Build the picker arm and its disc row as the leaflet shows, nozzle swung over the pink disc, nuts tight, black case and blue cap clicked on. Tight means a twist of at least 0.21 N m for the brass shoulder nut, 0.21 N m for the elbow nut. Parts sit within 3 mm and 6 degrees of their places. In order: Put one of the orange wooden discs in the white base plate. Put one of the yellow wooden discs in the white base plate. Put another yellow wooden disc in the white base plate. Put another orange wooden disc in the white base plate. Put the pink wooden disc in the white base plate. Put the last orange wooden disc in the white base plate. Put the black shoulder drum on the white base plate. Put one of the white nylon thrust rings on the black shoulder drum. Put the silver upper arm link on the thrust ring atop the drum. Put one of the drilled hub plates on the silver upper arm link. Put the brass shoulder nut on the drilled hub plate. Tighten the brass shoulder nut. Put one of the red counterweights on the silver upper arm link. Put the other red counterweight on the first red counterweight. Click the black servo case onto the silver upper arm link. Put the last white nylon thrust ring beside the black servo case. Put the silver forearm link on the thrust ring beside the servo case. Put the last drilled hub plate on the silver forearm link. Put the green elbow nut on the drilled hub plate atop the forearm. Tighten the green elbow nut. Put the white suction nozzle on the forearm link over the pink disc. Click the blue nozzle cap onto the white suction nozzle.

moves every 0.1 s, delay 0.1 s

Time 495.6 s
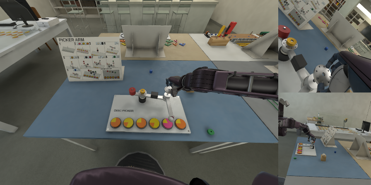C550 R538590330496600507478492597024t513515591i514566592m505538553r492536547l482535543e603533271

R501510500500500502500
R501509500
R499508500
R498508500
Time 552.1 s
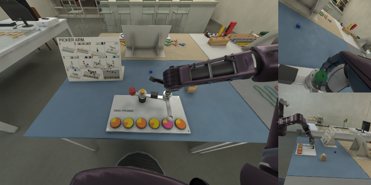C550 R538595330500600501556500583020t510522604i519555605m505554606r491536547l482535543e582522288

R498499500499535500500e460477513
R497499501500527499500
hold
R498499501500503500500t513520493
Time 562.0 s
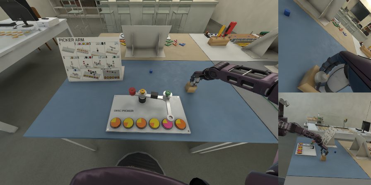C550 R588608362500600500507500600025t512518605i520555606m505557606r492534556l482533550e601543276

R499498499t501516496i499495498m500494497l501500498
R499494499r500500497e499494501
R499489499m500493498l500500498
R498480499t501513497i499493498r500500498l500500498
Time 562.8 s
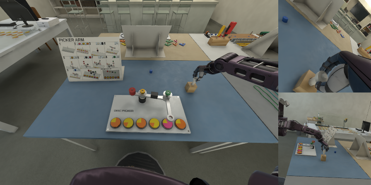C550 R588596362500600500507500600023t513521604i520556605m506557606r492534551l482533546e602538275

R499482499r500500498l500501498
R499489500
Rt502514496m499492497r500501498
Rt502515496l500501499
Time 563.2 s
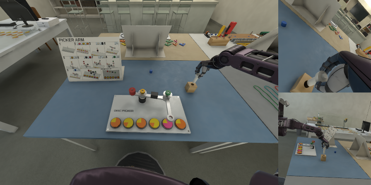C550 R588590362500600500507500600023t513521604i520555605m506557606r492534549l482534544e602535274

Ri499493498
Rm500492497r500501499
R497493497500498500500
R495481494500494500500
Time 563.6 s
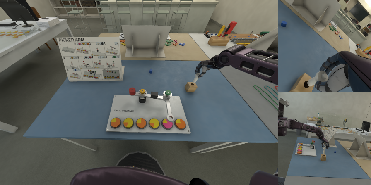C550 R588590362500600500507500600022t513521604i520556605m505557605r492535547l482535543e602535274

R488472486501488499500e506489487
R479468475501480499500e510488479
R470472464500474500500t501516496i499492498r500501500
R465480458499471500500t501518495i499491498m500491497
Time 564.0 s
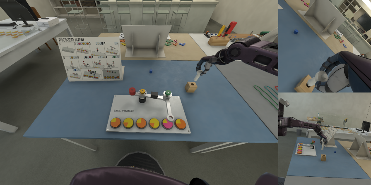C550 R583579355501600501486499599022t513521604i520555605m505557605r492535547l482535543e604531269

R463488456499471500500
R462493455500471500500
R462496455500470500500e509504480
R462498454499470500500e507504484
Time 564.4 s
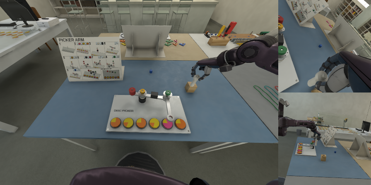C550 R570575339501600501452499588022t513521604i520555605m505557605r492536547l482535543e610532259

R462500454499470500500e506505487
R462502454499470501500e504505491
R462503455499470501500
R462503455499470500500
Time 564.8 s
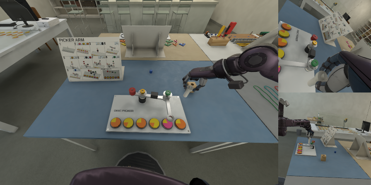C550 R554575319501600502418499557022t513521604i520555605m505557605r492536547l482535543e612534253

R463506456499470500500
R466509460499471501500
R472513468499476501500
R481516478499483500500e498503508
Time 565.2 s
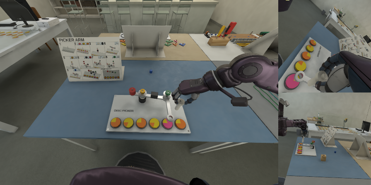C550 R541578302500600502402500519022t513521604i520555605m505557605r492536547l482535543e612535254

R489514488500490500500e499501504
R495508494
R498502498
R499500500499500500500
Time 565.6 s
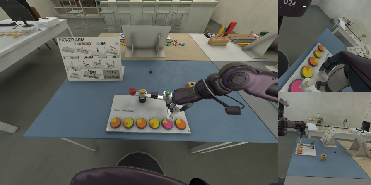C550 R537582297500600502400500507022t513521604i520555605m505557605r492536547l482535543e612536256

R498500500
hold
hold
R499504500499500500500
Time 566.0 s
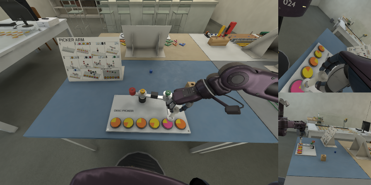C550 R537582297500600501400500507022t513521604i520555605m505557605r492536547l482535543e612536256

R498508501
R498509501
R499507501
R499505500
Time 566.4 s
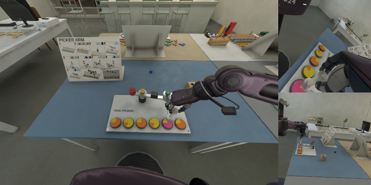C550 R537585297500600500400500507022t513521604i520555605m505557605r492536547l482535543e611537257

R499504500
R499503499
R499503500
hold
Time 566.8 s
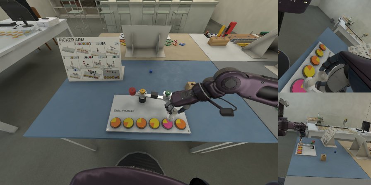C550 R537587297500600500400500507022t513521604i520555605m505557605r492536547l482535543e611538257

hold
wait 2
Ri498491497
hold
hold
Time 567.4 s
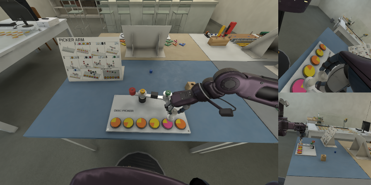C550 R537587298500600500400500507022t513521604i520555605m505557605r492536547l482535543e611538258

R499501499500500501500
R499504499
R500514499
R499524499
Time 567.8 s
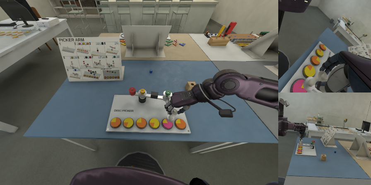C550 R537588297499600500400499507022t513521604i520555605m505557605r492536547l482535543e612539257

R499525499
R499521500
R499514500
R499509500t501514497i499493498m500493498
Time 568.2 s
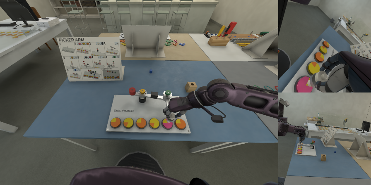C550 R537597297499600500400499507022t513521604i520555605m505557605r492536547l482535543e612543258

R499504499t500505499i500498499m500498499
R499502499t500499500i500501500m500501500
Rt500497500i500503500m500503500
Rt500495500i500505500m500505500
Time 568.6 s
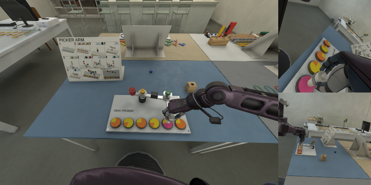C550 R537600297499600500400499507025t513519605i520556605m505558606r492536547l482535543e612544258

R499500500t500493500i500509500m500508500r500498502l500499501
Rt500496500i500507500m500505500r500499502l500498504
Rr500498506l500499503
hold
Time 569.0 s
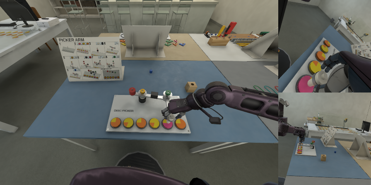C550 R537600297499600500400499507038t513514605i520565605m505565606r492535549l482533545e612544258

R499498500r500500503l500500501
R499486500i500499500r500500502l500500501
R500474503r500500502l500500501e500487497
R507471518500504500500l500500501
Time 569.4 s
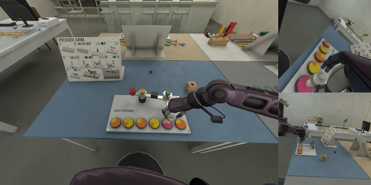C550 R537596297499600500400499507038t513514605i520565605m505565606r492534554l481533547e612543258

R515476535500509500500l501499503
R521484547500517500500
R523490551500524500500e496493507
R523494552500530499500
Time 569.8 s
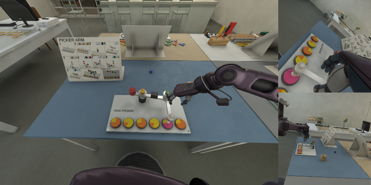C550 R543588312498600500403498524038t513514605i520564605m505565606r492534555l482533550e611539259

R523496552501532499500
R523498552501532499500
R524500552500532499500e490491516
R523500552500532499500e487490520
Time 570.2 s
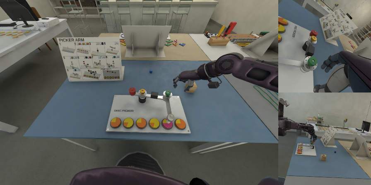C550 R553586333499600500422499563038t513514605i520564605m505565606r492534555l482532550e608537264

R523500553501532499500e485490521
R523501552501532499500e482493525
R524501552501532499500e478493528
R523503552501532499500e474496531
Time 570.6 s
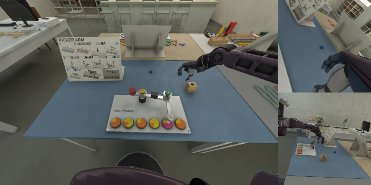C550 R563586355500600499457500590038t513514605i520564605m505565606r492534555l482532550e602533273

R523505552501532499500e470500533
R522508548501531499500e467504535
R519510543501529499500
R513514531501522499500
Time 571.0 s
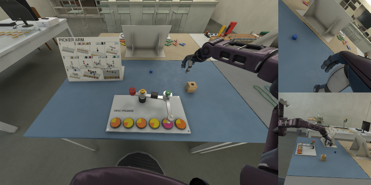C550 R571588373499600499494501600038t513514605i520564605m505565606r492534555l482532550e590533286

R508515519501515499500
R504510509
R501504502501503499500
hold
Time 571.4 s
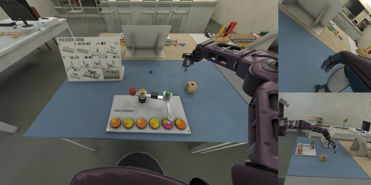C550 R575594382500600500517500599038t513514605i520564605m505565606r492534555l482532550e581538294

hold
hold
B501500504
B505501517
B511501536
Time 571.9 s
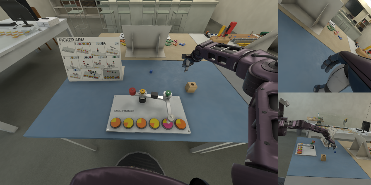C550 R575594383500600500518500598038t513514605i520564605m505565606r492534555l482532550e581538294

B515502552
R498501503 B518502561
B519502563
B518502560
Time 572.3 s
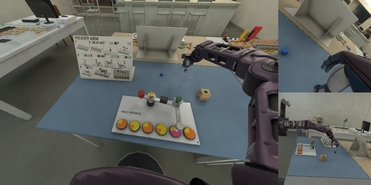C550 R575594383500600500518500598038t513514605i520564605m505565606r492534555l482532550e581538294

B514502550
B510501535
B505501517
hold
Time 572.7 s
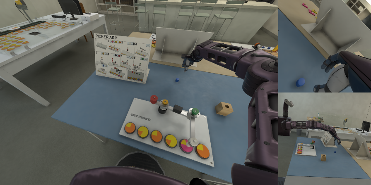C550 R575594382500600500518500598038t513514605i520564605m505565606r492534555l482532550e581537293

hold
hold
hold
hold
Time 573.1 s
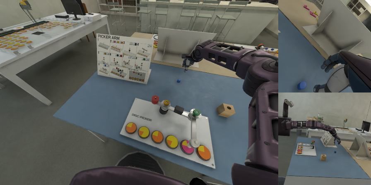C550 R575594383500600500518500598038t513514605i520564605m505565606r492534555l482532550e581538294

hold
hold
R498507500
R497517500
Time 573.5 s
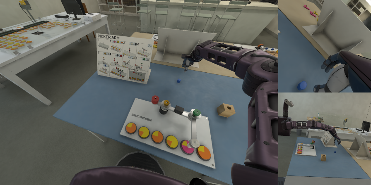C550 R575594383500600500518500598038t513514605i520564605m505565606r492534555l482532550e581538294

R497526500
R498530500
R498528500
R498522499
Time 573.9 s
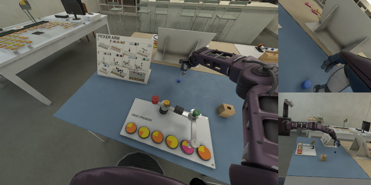C550 R575603383500600500518500598038t513514605i520564605m505565606r492534555l482532550e580543295

R498512499
R499503499
hold
hold
